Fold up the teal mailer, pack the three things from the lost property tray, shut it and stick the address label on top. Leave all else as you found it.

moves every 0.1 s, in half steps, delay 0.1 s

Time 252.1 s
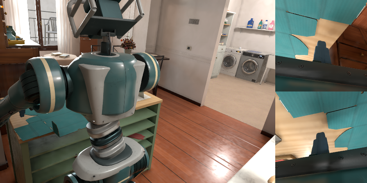C521 R416658584472593524433499426000e494599532 L339657505475594524432500426000e369606418

R497530497497500497500 L504532501495500494500
R495518496499500498500 L505518506
R490508493499500498500 L508510509
R492502493 L511504512
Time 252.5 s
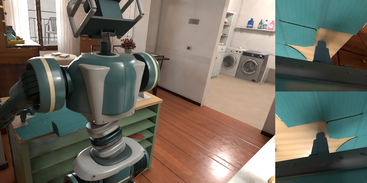C521 R415666583475595521433498426000e487599529 L340665505479595521432501426000e371607422

R492502493 L512504514
R497502497 L513498512
L510490509502502501500
L505478506503500503500
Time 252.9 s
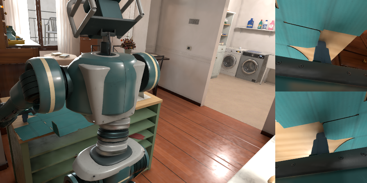C521 R413666582476595520433499426000e486599529 L342665507478595520432500426000e372607424

L507468506507500504500
L510464509507500504500
L512462514507502504500
L517460520507500504500e494492500
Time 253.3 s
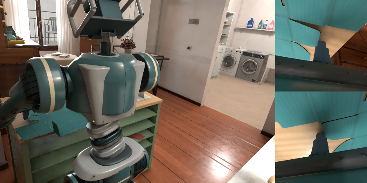C521 R413666582476595521433499426000e486599529 L342659508475594523432500426000e371607422

L522460523507500504500e494492505
L526466526507500504500
L526474526505502504500
L529486528506502500500
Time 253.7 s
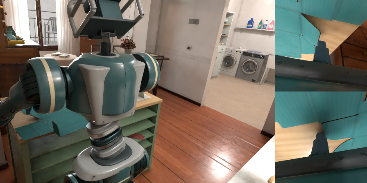C521 R413666582476595521433499426000e486599529 L346651511471592526433500426000e370605423

L531502530506500495500
L531512530507500492500
L528512531507500492500
L528512531505500491500
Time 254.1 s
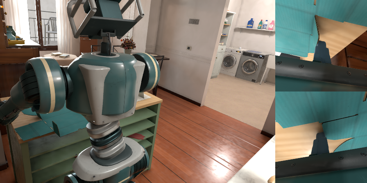C521 R413666582476595521433499426000e486599529 L352650517473592530432504427000e373606426

L530512534505500491500
L531516534505500491500
L532524533505502491500
L527530529503502489500
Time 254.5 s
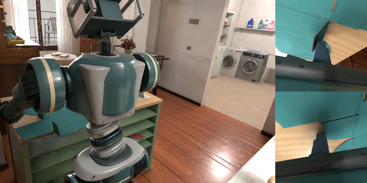C521 R413666582476595521433499426000e486599529 L358653524479592533433511427000e377606431

L522536523502502488500
R497502497 L514538517499500489500
R493502494 L510536509498500491500
R493496494499500502500 L505526506497502495500
